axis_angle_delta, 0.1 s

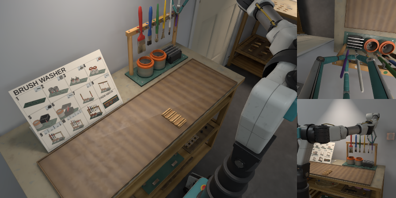R 714 -425 307, 13 -12 -98, 40 92 -6, 5, tips 0 -10 199, 8 4 199, -7 4 198. Base. Camera -28 557 851, 49 -50 -72, -70 -71 2

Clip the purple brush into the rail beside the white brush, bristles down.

position: 0.4 -0.1 -0.1; gripper: 0.0; thumb: 0.0 0.4 -0.1; index: -0.2 -0.2 -0.1; middle: 0.6 -0.5 -0.2
base: 0.0 0.0 0.0
